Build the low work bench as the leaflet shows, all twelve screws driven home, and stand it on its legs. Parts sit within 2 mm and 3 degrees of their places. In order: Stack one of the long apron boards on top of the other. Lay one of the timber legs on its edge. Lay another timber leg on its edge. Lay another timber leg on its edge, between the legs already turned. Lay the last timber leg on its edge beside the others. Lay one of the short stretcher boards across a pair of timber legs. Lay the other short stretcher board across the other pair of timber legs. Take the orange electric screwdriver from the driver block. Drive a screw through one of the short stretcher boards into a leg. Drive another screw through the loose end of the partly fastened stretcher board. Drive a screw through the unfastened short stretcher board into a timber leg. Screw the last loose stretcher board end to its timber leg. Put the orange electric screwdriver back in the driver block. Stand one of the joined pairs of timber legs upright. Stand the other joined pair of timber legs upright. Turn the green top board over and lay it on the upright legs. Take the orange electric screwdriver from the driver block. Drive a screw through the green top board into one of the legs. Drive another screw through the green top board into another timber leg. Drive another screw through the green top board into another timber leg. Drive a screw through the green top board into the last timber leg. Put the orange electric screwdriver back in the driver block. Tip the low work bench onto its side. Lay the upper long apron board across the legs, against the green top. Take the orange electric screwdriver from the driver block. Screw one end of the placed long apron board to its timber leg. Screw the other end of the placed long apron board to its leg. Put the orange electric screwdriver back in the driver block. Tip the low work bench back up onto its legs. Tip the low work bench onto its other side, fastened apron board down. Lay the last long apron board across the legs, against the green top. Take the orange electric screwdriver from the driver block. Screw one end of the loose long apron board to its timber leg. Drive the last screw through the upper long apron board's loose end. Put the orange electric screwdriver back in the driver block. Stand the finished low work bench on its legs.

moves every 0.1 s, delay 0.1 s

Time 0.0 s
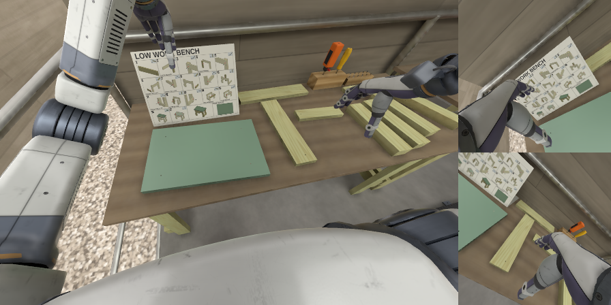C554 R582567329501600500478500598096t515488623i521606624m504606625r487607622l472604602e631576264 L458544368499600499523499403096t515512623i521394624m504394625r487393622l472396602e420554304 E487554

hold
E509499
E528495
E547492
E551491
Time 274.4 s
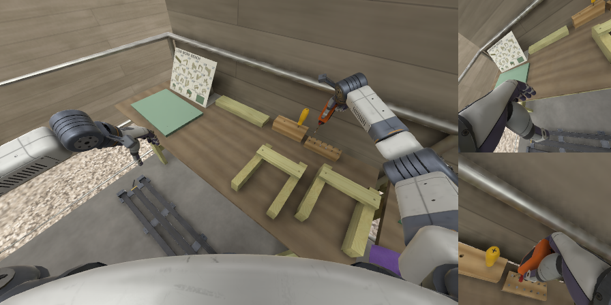C552 R616612400496599512573495568037t514518628i521571629m502570626r490542558l478541553e610576294 L426605334499600499476499403082t515502625i521405626m504405626r488405622l472406607e361564251 E500552

hold
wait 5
R499498500
hold
hold
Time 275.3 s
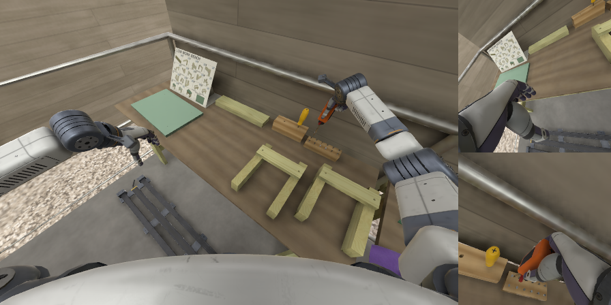C552 R616613401496599512573495568037t514518628i521571629m502570626r490542558l478541553e610576294 L426606334499600499476499403082t515502625i521405626m504405626r488405622l472406607e361564251 E500552

R500498499
hold
R500497500
R499496502501500499500
R499496503
R498499503501500499500
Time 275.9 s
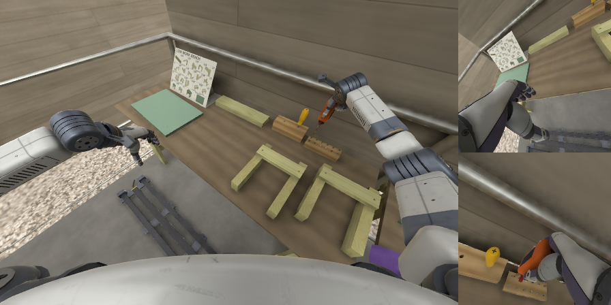C552 R615612401496599512573495568037t514518628i521571629m502570626r490542558l478541553e609575294 L426606334499600499476499403082t515502625i521405626m504405626r488405622l472406607e361564251 E500552

R499501501
hold
hold
hold
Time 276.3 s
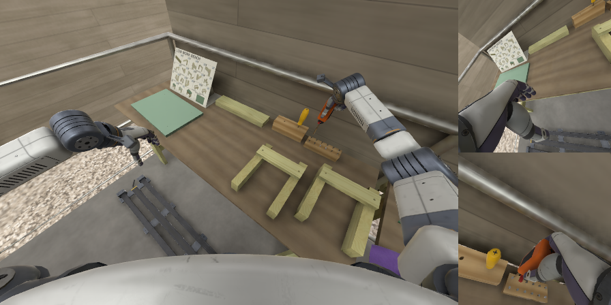C552 R615612402497599513573493568037t514518628i521571629m502570626r490542558l478541553e609576295 L426606334499600499476499403082t515502625i521405626m504405626r488405622l472406607e361564251 E500552

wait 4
R500502501
R501505501
R500508501
R500508500
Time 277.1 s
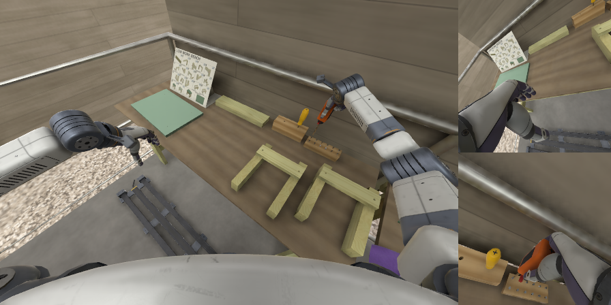C552 R615614402497599513573493568037t514518628i521571629m502570626r490542558l478541553e609576295 L426606334499600499476499403082t515502625i521405626m504405626r488405622l472406607e361564251 E500552

R500507500
R500506499
R499506499
R498506499
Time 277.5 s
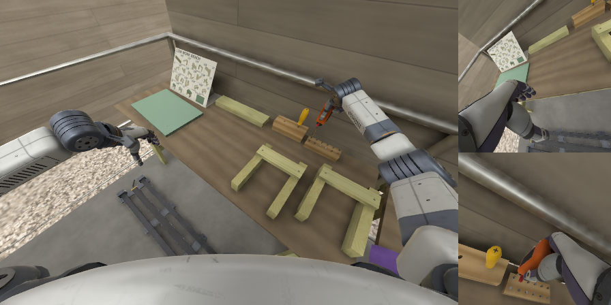C552 R616617402497599513573493568037t514518628i521571629m502570626r490542558l478541553e608577295 L426606334499600499476499403082t515502625i521405626m504405626r488405622l472406607e361564251 E500552

R499506500
R499505501
R500506500500500500500
R500506500
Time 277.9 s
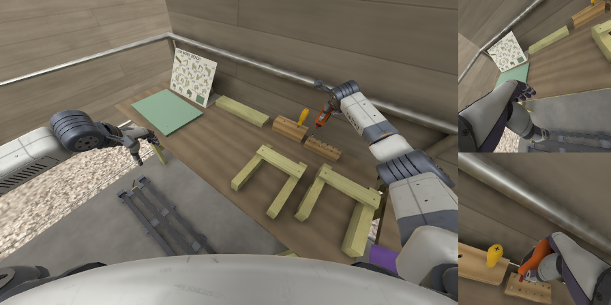C552 R615618402497599513573493568037t514518628i521571629m502570626r490542558l478541553e608578295 L426605334499600499476499403082t515502625i521405626m504405626r488405622l472406607e361564252 E500552

hold
hold
hold
hold
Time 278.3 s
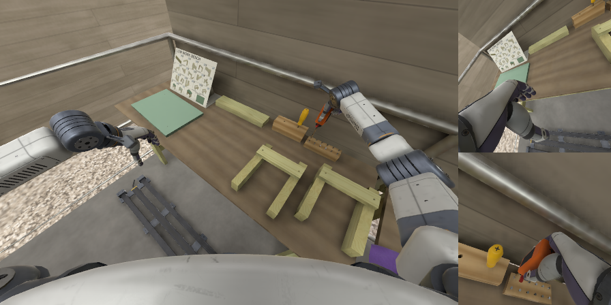C552 R615618403497599514573492568037t513518628i521571629m502569626r490542558l478541553e608578295 L426606334499600499476499403082t515502625i521405626m504405626r488405622l472406607e361564252 E500552

hold
hold
hold
R500503501
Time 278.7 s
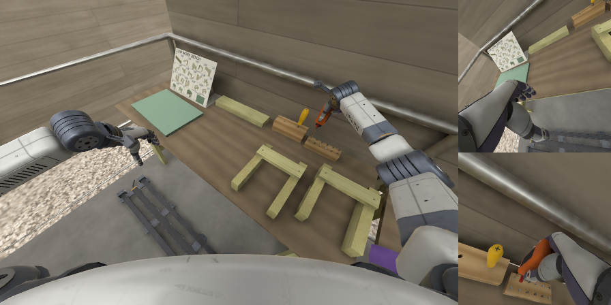C552 R615618403497599514573493568037t513518628i521571629m502569626r490542558l478541553e608578295 L426606334499600499476499403082t515502625i521405626m504405626r488405622l472406607e361564252 E500552

R500501501
R500499501
R500497500
R500495500
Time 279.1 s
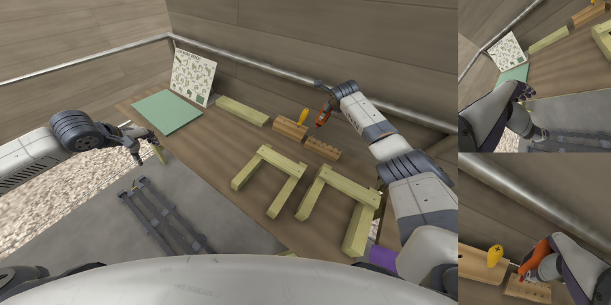C552 R615618402497599513573493568037t513518628i521571629m502569626r490542558l478541553e608578295 L426606334499600499476499403082t515502625i521405626m504405626r488405622l472406607e361564251 E500552

R500493499
R500490499
R501488499
R501486500
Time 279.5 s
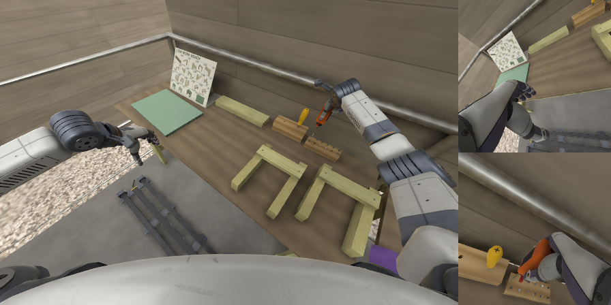C552 R615616402497599513573493568037t513518628i521571629m502569626r490542558l478541553e608577295 L426605334499600499476499403082t515502625i521405626m504405626r488405622l472406607e361564251 E500552

R501485500
R500484500
R500482501
R499476501
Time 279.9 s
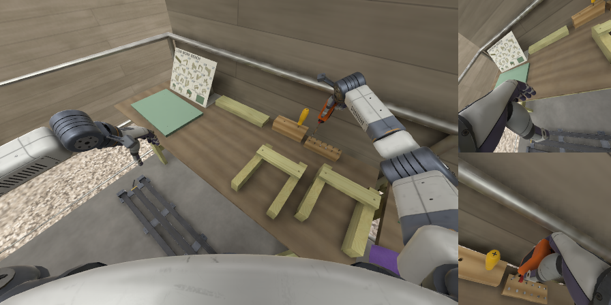C552 R616611402497599513573493568037t513518628i521571629m502569626r490542558l478541553e609575295 L426605334499600499476499403082t515502625i521405626m504405626r488405622l472406607e361564251 E500552

R499471500
R499468500
R499471500
R499481500
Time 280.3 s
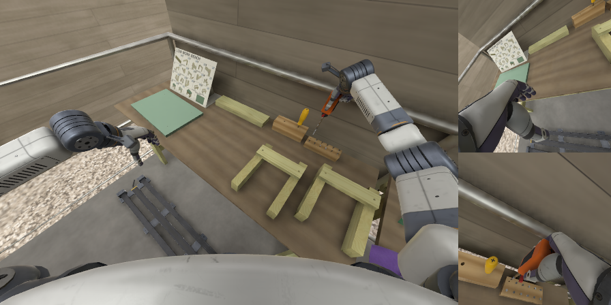C552 R615601402497599513573493568037t513518628i521571629m502569626r490542558l478541553e609572297 L426606334499600499476499403082t515502625i521405626m504405626r488405622l472406607e361564251 E500552

hold
hold
hold
hold
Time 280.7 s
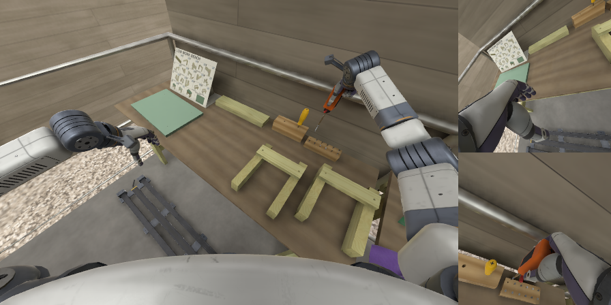C552 R615596403497599513573493568037t513518628i521571629m502569626r490542558l478541553e609570297 L426606334499600499476499403082t515502625i521405626m504405626r488405622l472406607e361564251 E500552

hold
R495496497500498500500e504498497
R488494494501496500500e508499493
R478491488501492500500
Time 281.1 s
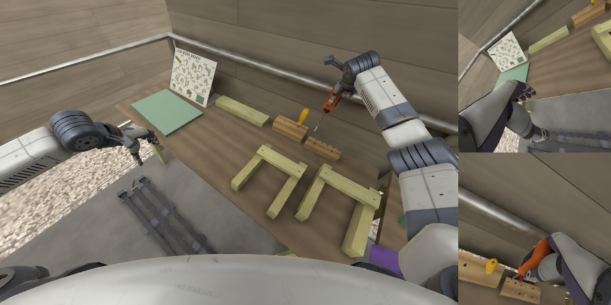C552 R614596402497599513572493569037t513518628i521571629m502569626r490542558l478541553e609570297 L426605334499600499476499403082t515502625i521405626m504405626r488405622l472406607e361564251 E500552

R468491484500489500500
R456491482500485500500
R448493480500482500500
R445493479500481500500
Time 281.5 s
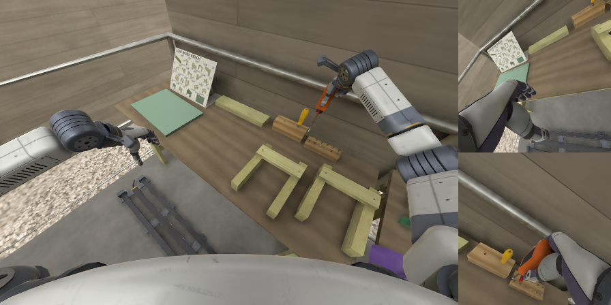C552 R602593397495599514562492578037t513518628i521571629m502569625r490542558l478541553e613571293 L426605334499600499476499403082t515502625i521405626m504405626r488405622l472406607e361564251 E500552

R446492477500481500500
R447492477500481500500e503501496
R448493477499481501500e502500498
R448493478499481501500e499501501
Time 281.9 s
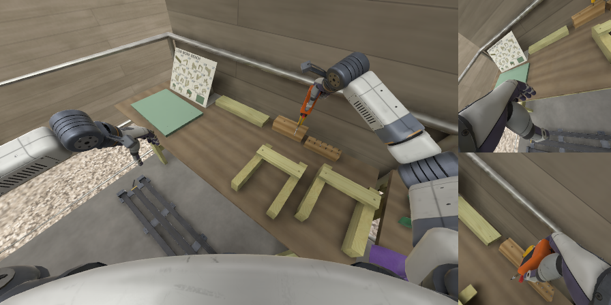C552 R578590386492599512536491593037t513518628i521571629m502569625r490542558l478541553e615574290 L426605334499600499476499403082t515502625i521405626m504405626r488405622l472406607e361564251 E500552

R448494479500481501500e496503503
R448495478500481500500
R450496478500481500500
R452497479499482500500
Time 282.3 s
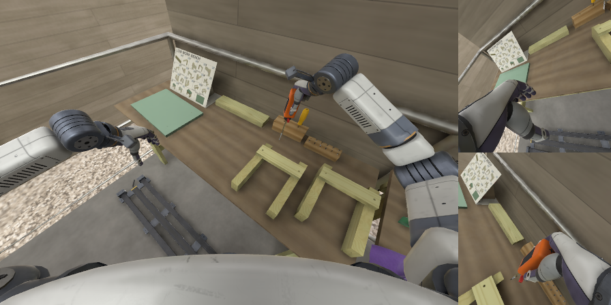C552 R557588377489599510511492599037t513517628i521571629m502569625r490542558l478541553e614574291 L426605334499600499476499403082t515502625i521405626m504405626r488405622l472406607e361564251 E500552

R455499482499483501500
R465502486500487501500
R477505490500491500500
R489507494500496500500
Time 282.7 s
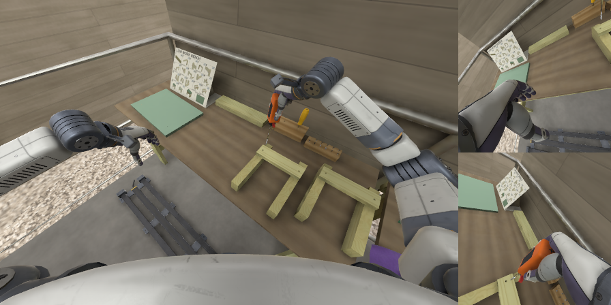C552 R541589370487599507490492599037t513517628i521571629m502569625r490542558l478541553e610576294 L426605334499600499476499403082t515502625i521405626m504405626r488405622l472406607e361564251 E500552

R496507497
R500504498
hold
hold
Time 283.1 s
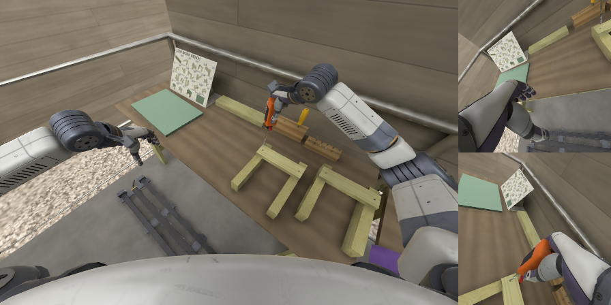C552 R539592369487599506488492599037t513517628i521571629m502569625r490542558l478541553e609578293 L426605334499600499476499403082t515502625i521405626m504405626r488405622l472406607e361564251 E500552

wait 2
R502498502
R503497503
R502498503
R501500501
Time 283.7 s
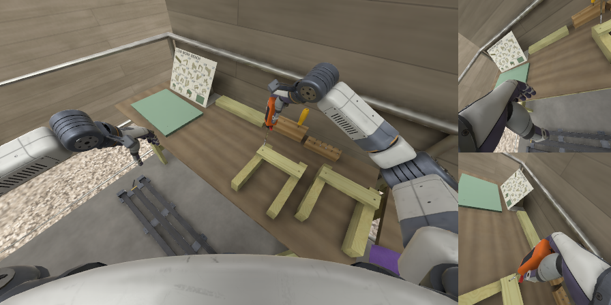C552 R539591370487599506488492599037t513517628i521571629m502569625r490542558l478541553e609578293 L426605334499600499476499403082t515502625i521405626m504405626r488405622l472406607e361564251 E500552

hold
hold
hold
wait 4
R501494498500499500500
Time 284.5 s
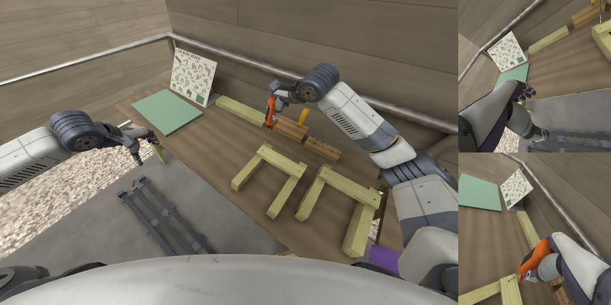C552 R540592370487599506488492599037t513517628i521571629m502569625r490542558l478541553e609578293 L426605334499600499476499403082t515502625i521405626m504405626r488405622l472406607e361564251 E500552

R503490495
R511486489500499499500
R519487482499498498500
R531489474499498497500e527487477
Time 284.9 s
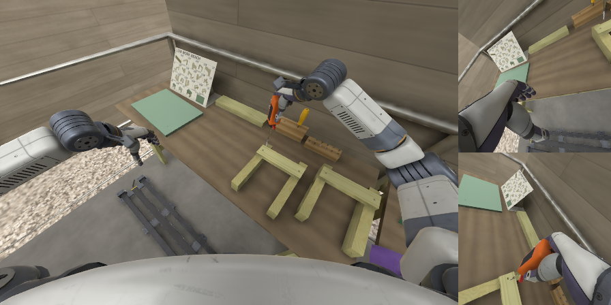C552 R542588367488599506486492599037t513517628i521571629m502569625r490542558l478541553e611577292 L426605334499600499476499403082t515502625i521405626m504405626r488405622l472406607e361564251 E500552

R538493468499497496500
R544495464498496496500
R545497462498496496500
R547498462498496495500
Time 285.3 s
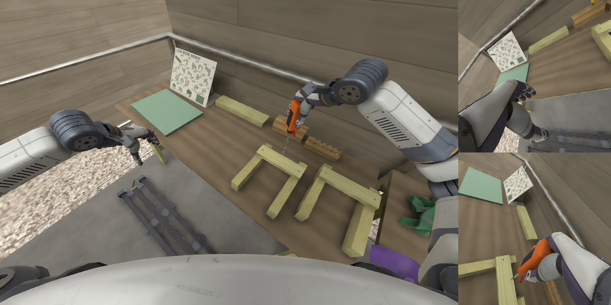C552 R556586356492600505482494598037t513517628i521571629m502569625r490542558l478541553e623572280 L426605334499600499476499403082t515502625i521405626m504405626r488405622l472406607e361564251 E500552

R546499463498496495500
R543498466498496496500
R537498470498497497500
R527498478498498498500
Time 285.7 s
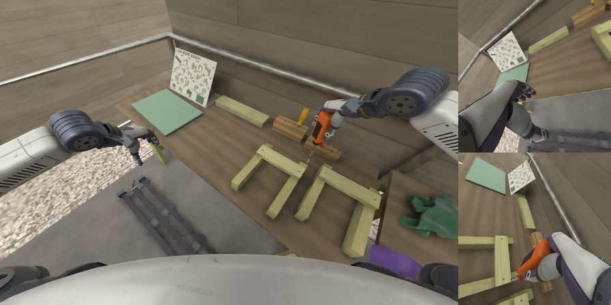C552 R576585340498600502476498597037t513517628i521571629m502569625r490542558l478541553e636562258 L426605334499600499476499403082t515502625i521405626m504405626r488405622l472406607e361564251 E500552

R517498486499498498500
R508499494
R503499498
R500499500499500500500
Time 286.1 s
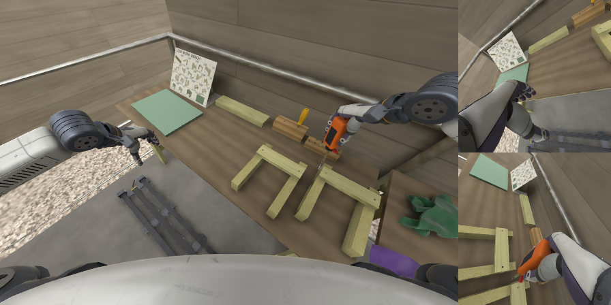C552 R583585335501600501474499597037t513517628i521571629m502569625r490542558l478541553e639553246 L426605334499600499476499403082t515502625i521405626m504405626r488405622l472406607e361564251 E500552

hold
R500499500
hold
B499500499
B495495491
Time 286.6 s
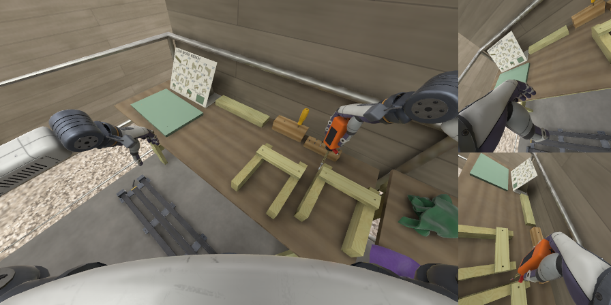C552 R583585335501600500474500597037t513517628i521571629m502569625r490542558l478541553e639554247 L426605334499600499476499403082t515502625i521405626m504405626r488405622l472406607e361564251 E500552

B488484476
B479473460
B471464446
B468457437
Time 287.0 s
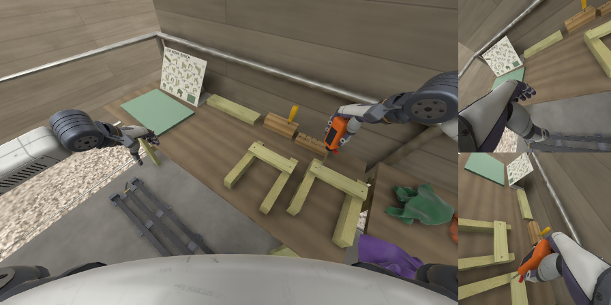C552 R583585334501600500474501597037t513517628i521571629m502569625r490542558l478541553e641554245 L427606334500600499475499403082t515502625i521405626m504405626r488405622l472406607e363564250 E500552

B468452432
B471450432
B476453437
B482461448
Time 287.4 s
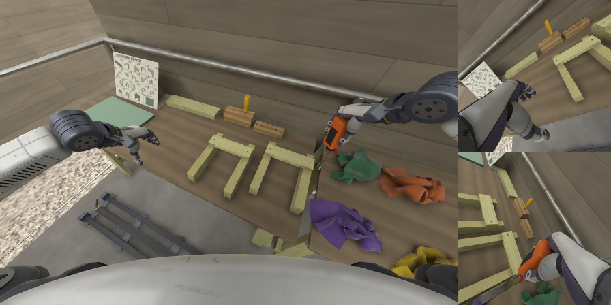C552 R583585335501600501474500597037t513517628i521571629m502569625r490542558l478541553e639553247 L426605334499600499476499403082t515502625i521405626m504405626r488405622l472406607e361564252 E500552

B488471461
B494484479
hold
hold
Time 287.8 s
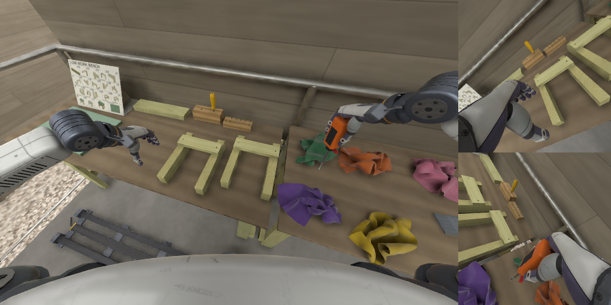C552 R582585335500600501474499597037t513517628i521571629m502569625r490542558l478541553e637553247 L425605334498600499476499403082t515502625i521405626m504405626r488405622l472406607e359564252 E500552

hold
hold
hold
hold
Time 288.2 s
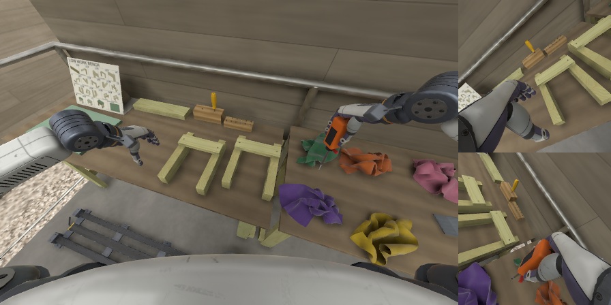C552 R583585335501600500474500597037t513517628i521571629m502569625r490542558l478541553e640554246 L426606334499600499476499403082t515502625i521405626m504405626r488405622l472406607e361564251 E500552

hold
hold
hold
hold
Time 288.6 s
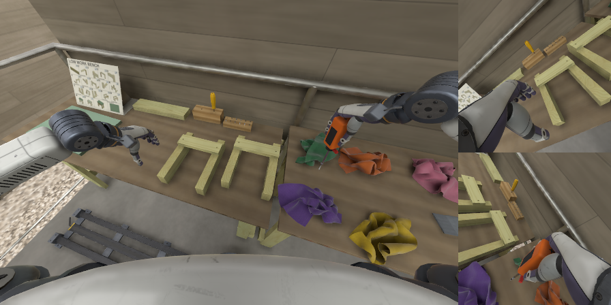C552 R583585335501600500474500597037t513517628i521571629m502569625r490542558l478541553e639554246 L426605334499600499476499403082t515502625i521405626m504405626r488405622l472406607e361564251 E500552

hold
L503502505t500496501m500501500r500502500l500499500
L505506512t501480501i499508501m500505500
L510510522500501500500t500492501i500503500m500502500
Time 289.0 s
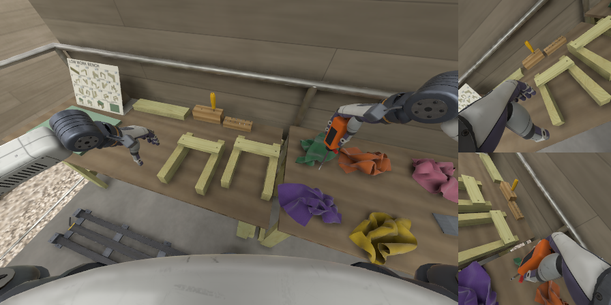C552 R583585335501600500474500597037t513517628i521571629m502569625r490542558l478541553e639554247 L426605334499600499476499403081t515502625i521405626m504405626r488405622l472406607e361565252 E500552

L514514531t501477498i500512500m500507499
L519520541500501500500t500511499i500496499m500499500
L521524548500501500500
L522525551501502500500i500493499
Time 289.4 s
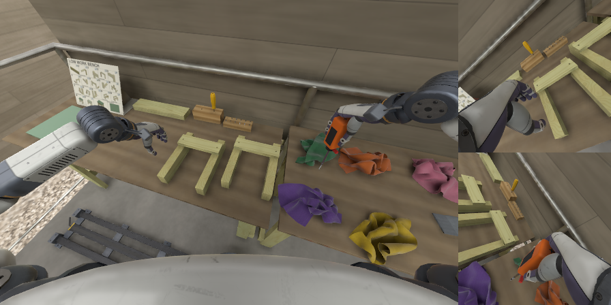C552 R583585335501600500474500597037t513517628i521571629m502569625r490542558l478541553e639554247 L432611347499600499475499403056t515483625i521414626m504411625r488406622l472405607e368576264 E500552

L522524551t500506499
L524524551501501501500
L525524552501501501500
L522521548
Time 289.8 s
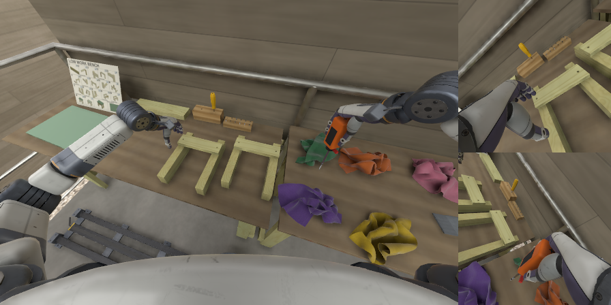C552 R583585335501600500474500597037t513517628i521571629m502569625r490542558l478541553e639554247 L441621367499600499473499404077t515500625i521407625m504407626r488406622l472405607e382586280 E500552

L516518540501501500500
L510512528
L505508517
L502504508
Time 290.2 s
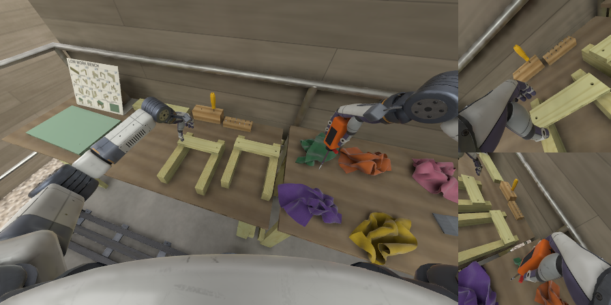C552 R583585335501600500474500597037t513517628i521571629m502569625r490542558l478541553e639554246 L448629383499600499471498404078t515500624i521407625m504407626r488406622l472405607e395590291 E500552

L500501503501500500500
hold
hold
hold
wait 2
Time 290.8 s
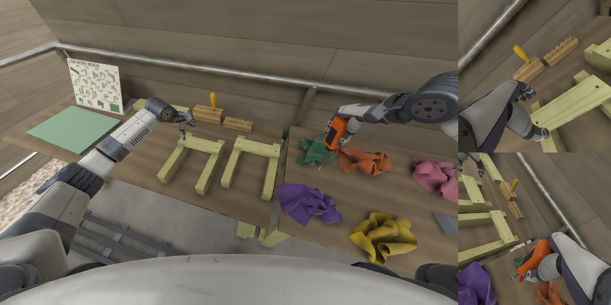C552 R583585335501600500474500597037t513517628i521571629m502569625r490542558l478541553e639554247 L449629386499600500471499404078t515500624i521407625m504407626r488406622l472405607e397590293 E500552

hold
L499500499
hold
L499500500
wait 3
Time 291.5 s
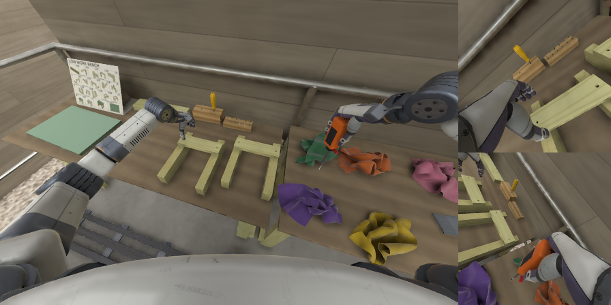C552 R583585335501600500474500597037t513517628i521571629m502569625r490542558l478541553e639554247 L448630386499600500471499404078t515500624i521407625m504407626r488406622l472405607e397590293 E500552

L499505499
L498511498
L498521498e499504496
L498527499
L497528499
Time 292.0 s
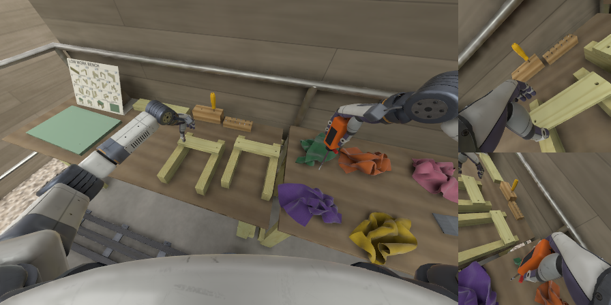C552 R583585335501600500474500597037t513517628i521571629m502569625r490542558l478541553e639554247 L448634385499600500471499404078t515500624i521407625m504407626r488406622l472405607e397591292 E500552

L498525499500501500500
L498520500
L500518499
L500513499
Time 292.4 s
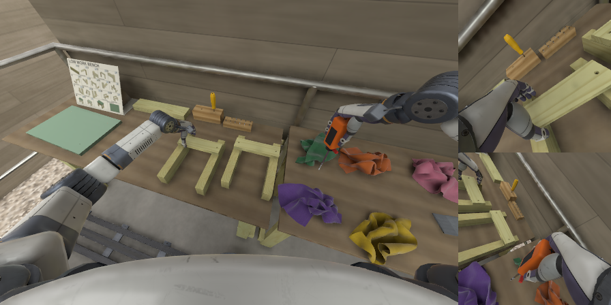C552 R583585335501600500474500597037t513517628i521571629m502569625r490542558l478541553e639554247 L447643385499600499470499405078t515500624i521407625m504407626r488406622l472405607e398594290 E500552

L501509499
hold
hold
L500500500
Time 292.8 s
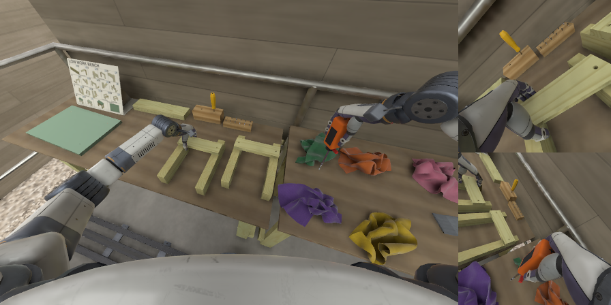C552 R583585335501600500474500597037t513517628i521571629m502569625r490542558l478541553e639554247 L447648385499600500470499405078t515500624i521407625m504407626r488406622l472405607e399596290 E500552

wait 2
Lt502485500i500515500m500515500
Lt504469500i501517501m499515501
Lt504461498i502521499m499520497
Lt501490500i500509500m500509499
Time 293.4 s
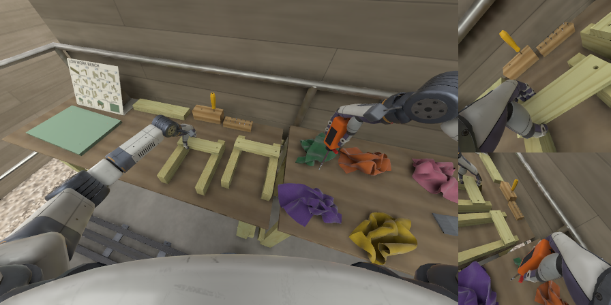C552 R583585335501600500474500597037t513517628i521571629m502569625r490542558l478541553e639554247 L447648385499600500470499405062t516492625i521415626m504415626r488406622l472405607e399596290 E500552

Lt502481499i499517500m501517499
Lt504462495
Lt504454492m500514498
Li499513499m500513498
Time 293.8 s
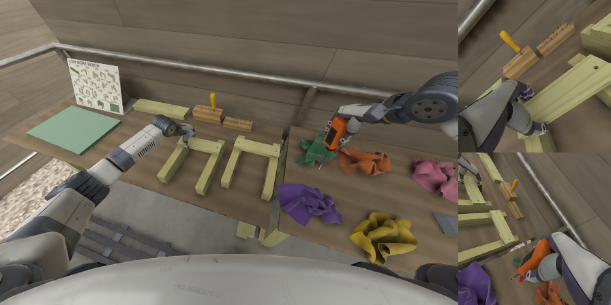C552 R583585335501600500474500597037t513517628i521571629m502569625r490542558l478541553e639554247 L447648385499600500470499405058t518492626i522418627m504419628r488406622l472405607e399596290 E500552

Lt503457492i499516498m500515497
Lt502460492i500519498m500518497
Lt501461492i500520498
hold
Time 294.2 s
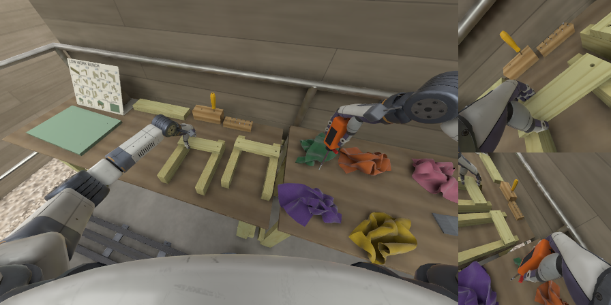C552 R583585335501600500474500597037t513517628i521571629m502569625r490542558l478541553e639554247 L447648385499600500470499405057t519487627i521414627m503415628r488406622l472405607e399596290 E500552

hold
L500502501
L501502502
L501502502
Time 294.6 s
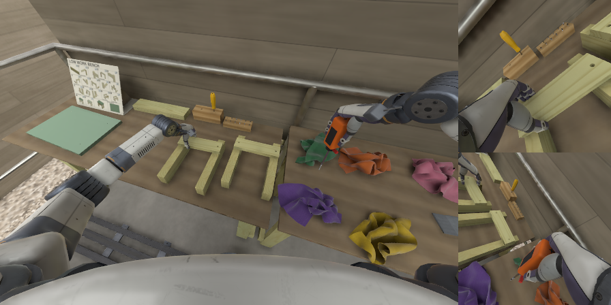C552 R583585335501600500474500597037t513517628i521571629m502569625r490542558l478541553e639554247 L447648385499600500470499405057t519488627i522415627m503416628r488406622l472405607e399596290 E500552

hold
hold
L500502501
hold
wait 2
